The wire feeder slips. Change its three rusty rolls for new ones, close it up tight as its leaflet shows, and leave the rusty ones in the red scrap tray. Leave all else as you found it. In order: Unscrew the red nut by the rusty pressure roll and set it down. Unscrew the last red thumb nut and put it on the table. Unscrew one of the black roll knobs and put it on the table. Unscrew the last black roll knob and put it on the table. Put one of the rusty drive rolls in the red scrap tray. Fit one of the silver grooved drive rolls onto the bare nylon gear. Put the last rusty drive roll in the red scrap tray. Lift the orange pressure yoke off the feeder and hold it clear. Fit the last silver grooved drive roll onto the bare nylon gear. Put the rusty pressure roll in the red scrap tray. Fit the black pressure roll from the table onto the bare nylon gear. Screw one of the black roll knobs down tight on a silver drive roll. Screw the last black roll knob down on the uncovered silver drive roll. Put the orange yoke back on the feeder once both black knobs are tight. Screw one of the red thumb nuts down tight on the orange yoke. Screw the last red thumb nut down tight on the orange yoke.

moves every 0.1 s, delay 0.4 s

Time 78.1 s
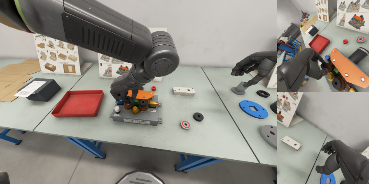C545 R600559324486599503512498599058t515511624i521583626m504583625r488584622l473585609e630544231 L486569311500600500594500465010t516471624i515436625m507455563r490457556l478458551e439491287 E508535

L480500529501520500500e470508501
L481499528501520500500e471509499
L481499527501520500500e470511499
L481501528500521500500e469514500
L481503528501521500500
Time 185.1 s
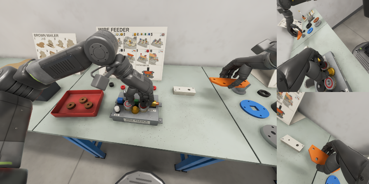C545 R594567329491600501511500599046t515516624i520578625m504577625r487577622l473574609e629545237 L497572305493600501401493507025t515481624i515425625m506456574r490460566l479461560e403545304 E508535

L508499521i499499500
L518500513i498496501
L522501503i498493501
L521500489i498490501
L516500478i499487502e508493504
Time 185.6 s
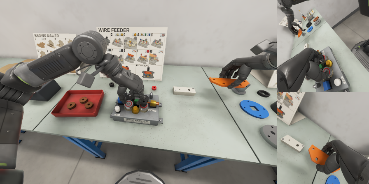C545 R595568329491600501511500599046t515516624i520578625m504577625r487577622l473574609e629545237 L490572310493600500401493507023t515481624i517429625m506456574r490460566l479461560e398547301 E508535

L505500471i500489501e498495499
L492499474
L482499486i501502500
L477500498i501505500
L480500509i500505500
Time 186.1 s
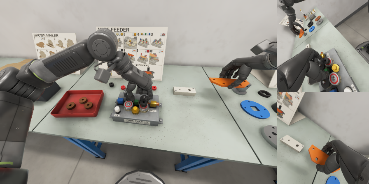C545 R594568329491600501511500599046t515516624i520578625m504577625r487577622l473574609e629545236 L499572309493600500400493507026t515481624i514423625m506456574r490460566l479461560e405545304 E508535

L486499517
L498499521
L508499521
L518500513
L523500503i499493500
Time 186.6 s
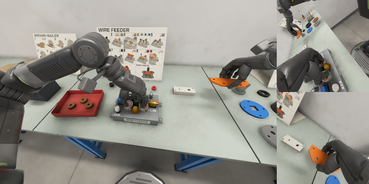C545 R594568329491600501511500599046t515516624i520578625m504577625r487577622l473574609e629545237 L492572305493600500401493507026t515481624i516424626m506456574r490460566l479461560e398546301 E508535

L521500490i499490500
L516500478i499487501e508493504
L504499471i500490501e499495499
L492499474e491498495
L482499486i501503500
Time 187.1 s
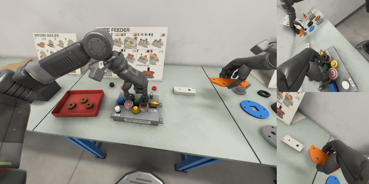C545 R595568329491600501511500599046t515516624i520578625m504577625r487577622l473574609e629545237 L496572313493600500400493507021t515481624i515434624m506456574r490460566l479461560e403546304 E508535

L478500498i501505500
L480499510
L486499517
L497499520i499501500
L508500520
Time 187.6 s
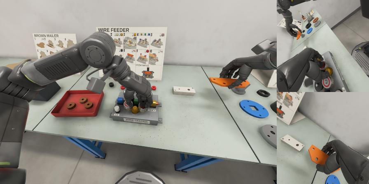C545 R594567329491600501511500599046t515516624i520578625m504577625r487577622l473574609e629545237 L495572304493600501401493507027t515481624i515421625m506456574r490460566l479461560e401545303 E508535

L518500513
L523500504i498493501
L521500490i498489501
Rt499521496i501489499 L517500480i499487501
L510500480i500489501
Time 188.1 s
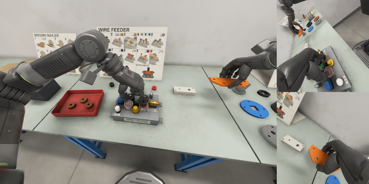C545 R595567329491600501511500599046t515516624i520578625m504577625r487577622l473574609e629545237 L491572311493600500401493507022t515481624i516431625m506456574r490460566l479461560e399547302 E508535

L503499489
Li501502500
Li501505500
hold
Li500503500
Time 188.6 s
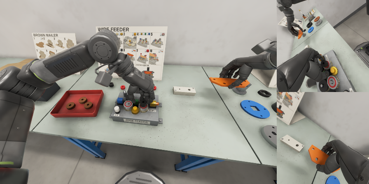C545 R594567329491600501511500599047t515516624i521578625m504577625r487577622l473574609e629545236 L499572308493600500401493507027t515481624i514422625m506456574r490460566l479461560e405545305 E508535

L498498497
L494498490e493497496
L488499484e487497493
L481499487
L478500497
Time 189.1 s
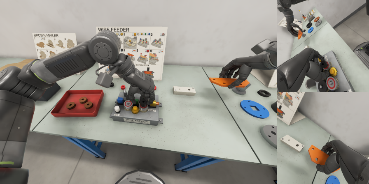C545 R594567329491600501511500599047t515516624i521578626m504577625r488577622l473574609e629545237 L500572308493600500401493507025t515481624i515425626m506456574r490460566l479461560e406545305 E508535

L480499509
Rt501521496m500493499 L486499516
L497499521
L508500521i499499500
L518500514
